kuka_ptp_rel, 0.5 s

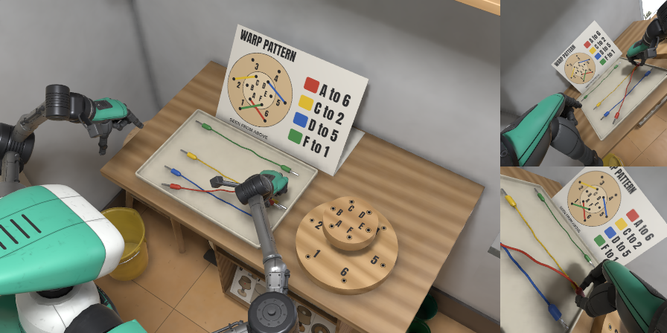R joints 108 30 -96 89 -112 58 -143, 635 -31 64, 4 -8 -100, 88 47 0, 2, tips 15 35 124, 16 59 125, 7 45 63, -10 43 56, -22 42 51. L joints 80 63 -18 130 80 -115 49, 418 255 275, 0 0 -100, -100 0 0, 71, tips 15 12 123, 15 -104 124, 6 -44 78, -10 -39 70, -22 -39 64. Torso joints 156. Base. Camera 60 -647 1356, 38 45 -80, 72 -69 -5

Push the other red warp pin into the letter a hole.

R: PTP_REL {A1 -0.31, A2 0.62, A3 0.74, A4 0.06, A5 1.47, A6 -0.32, A7 0.01}
R: GRIP(0.2)
L: PTP_REL {A1 2.69, A2 0.67, A3 -6.44, A4 1.03, A5 -2.42, A6 0.36, A7 1.92}
L: GRIP(60.3)
L: SET_thumb({thumb_x 0.2, thumb_y -8.0, thumb_z 1.1})
L: SET_index({index_x 0.2, index_y 8.8, index_z 0.8})
L: SET_middle({middle_x 0.2, middle_y -0.3, middle_z -3.4})
L: SET_ring({ring_x -0.1, ring_y -1.2, ring_z -3.3})
L: SET_little({little_x 1.3, little_y 0.0, little_z -0.9})
SET_torso({t1 -0.8})
